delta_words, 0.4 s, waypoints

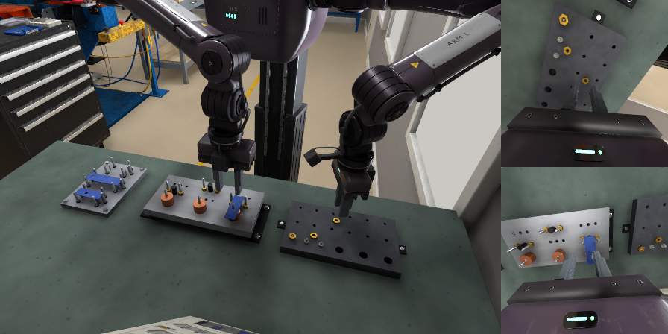R -49 456 515, 0 100 0, 95 0 -30, 34. L 205 493 488, 0 100 0, -2 0 100, 24. Base. Camera 571, 0 61 79, 100 0 0

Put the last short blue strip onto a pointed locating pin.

R left 117 up 1 away 18 cw 26 open 3 L right 0 tipaway 0 B500500500
